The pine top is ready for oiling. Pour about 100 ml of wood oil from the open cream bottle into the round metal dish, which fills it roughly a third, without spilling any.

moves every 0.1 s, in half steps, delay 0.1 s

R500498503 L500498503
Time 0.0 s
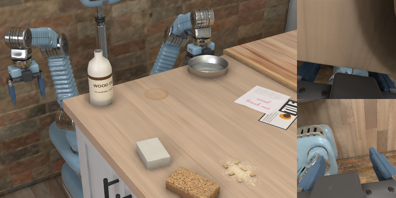C530 R390697601500600500414500450094e403675671 L547697641500600500414500450094e528680707

R498494501 L500492503
R498482501e499486498 L498482501e500486500
R500466500e500468500 L500468500e500468500
R500452503e500456500 L500454500e500456500
R500442503e499454496 L500442503e498454494
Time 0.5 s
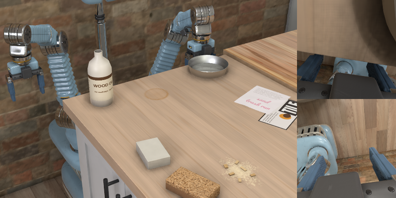C530 R390692601500600500413500450094e403670671 L547692641500600500414500450094e527675706

R498444501e499454496 L500442503e496454495
R500448500e497454497 L498446501e497454497
R501450502e499454498 L500448500e497452500
R500448503e500452500 L498448501e499452498
R500450503e501452502 L500450503e501454502
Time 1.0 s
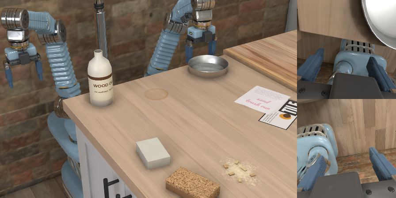C530 R390679601500600500413500450094e402658670 L547678641500600500414500450094e527662705

R498450501e500452500 L500452503e503454500
R498450501e500454500 L501450502e500454500
R498454501e501452502 L500454500e504454502
R500466503e504456507 L498464501e505456509
R500482503e502474506 L500482503e504474507
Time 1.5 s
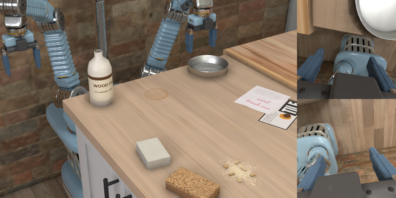C530 R390668601500600500413500450094e403646671 L547668641500600500414500450094e527651706

R500492503
hold
hold
hold
L485480489492504499500
L469462477482510497500
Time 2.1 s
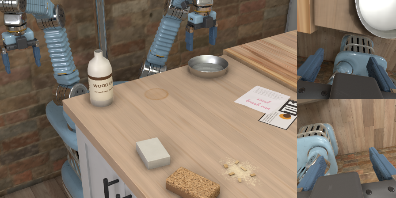C530 R390667601500600500413500450094e403645671 L547667641500600500414500450094e527650706

L454452466475514495500
L448454458470516496500
L442460455468518496500
L438462453465520496500
L437466454465520496500
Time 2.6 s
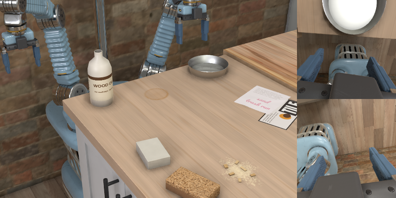C530 R390667601500600500413500450094e403645671 L534657631502597476408493463094e524648708

L434470451465520496500
L433474450465520496500
L429474448465520496500
L427476449465520496500
L423478448465520496500
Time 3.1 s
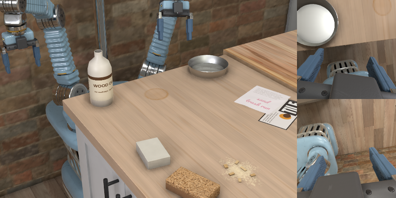C530 R390667601500600500413500450094e403645671 L518651618499586449402488482094e522647712

L419478446465520496500
L416480446465518496500
L412482444465520496500
L409482441465520496500
L407484438465520496500
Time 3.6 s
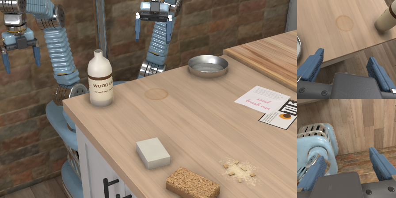C530 R389667601500600500413500450094e403645671 L497646603492568427401490502094e520647712

L404486438466518498500
L404490438468518496500
L407492438470516496500
L418496442475514498500
L429498445477512498500
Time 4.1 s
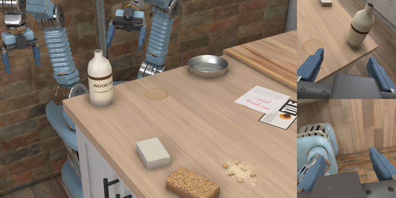C530 R389667601500600500413500450094e403645671 L473644587482548414402496519094e514647704

L445502449482510497500
L462506456486508499500
L481504472492506499500
L495500491
L501498502497500500500
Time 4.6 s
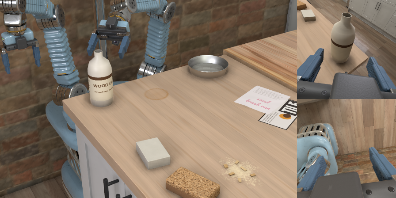C530 R389667601500600500413500450094e403645671 L463645576476538411403500526094e511648697

hold
hold
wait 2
L500496503
L501494504
hold
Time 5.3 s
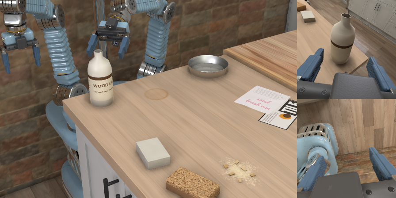C530 R389667601500600500413500450094e403645671 L463645577476537410403500526094e511648697

L504494505
hold
hold
hold
L501506480
L502516456
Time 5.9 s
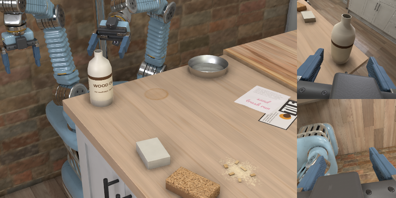C530 R389667601500600500413500450094e403645671 L463645577476537410403500526094e511648696

L499526435501500502500
L495526430
L491526431
L489524438
L488518450
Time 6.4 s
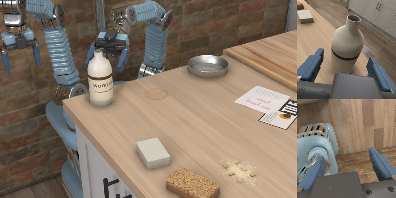C530 R389667601500600500413500450094e403645671 L462652560476538411403500526094e506654681

L490514458
L492510470
L494506478
L498500491
L499498498
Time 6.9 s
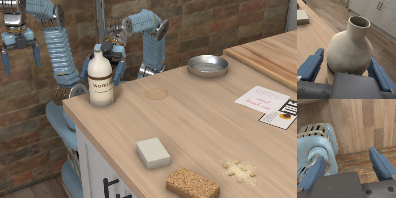C530 R389667601500600500413500450094e403645671 L460655551476538411403500526094e503658674

hold
L500498503500500500460
L500496503500500500460
L500496503500500500460
L500496503500500500490
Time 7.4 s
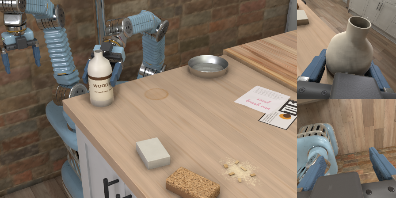C530 R389667601500600500413500450094e403645671 L460656550476538411403500525074e503658673

L501488504500500500490
L502474509500500500490
L506452516
L507434526
L507438526
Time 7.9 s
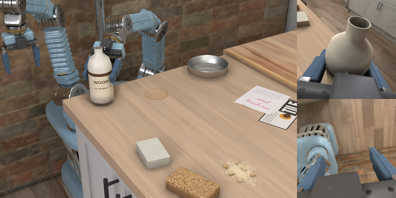C530 R389667601500600500413500450094e403645671 L460650552476538411403500526074e502658673

hold
L502486506
L501496502
hold
L505496506
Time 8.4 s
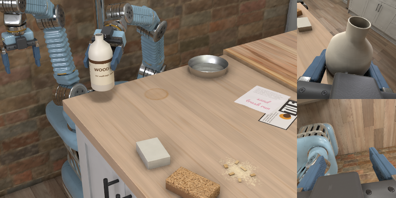C530 R389667601500600500413500450094e403645671 L461644554476538411403500526074e501658673

L521494521498498501500
L541494538498496501500
L558494555500494500500
L569496564502492499500
L577496571500490500500
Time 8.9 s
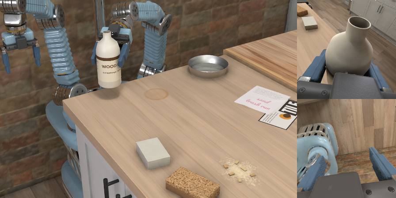C530 R389667601500600500413500450094e403645671 L469644562479537410403499523074e510651686

L580496574500490500500
L583496574500490500500
L583494574502490499500
L583494574501490502500
L580494574501490504500
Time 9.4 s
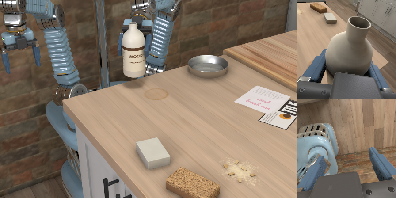C530 R389667601500600500413500450094e403645671 L489644580487537408401500514074e520647709

L581494572504490510500
L580492571505492515500
L579492569507492523500
L577492568508492530500
L567492559509492535500
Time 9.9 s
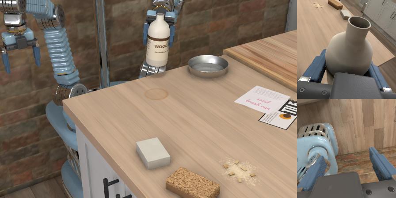C530 R390667601500600500413500450094e403645671 L509643598489539408401486506074e525648727

L555494548510494536500
L541498536510496536500
L535500528510496536500
L523500520510498536500
L515502514509498537500
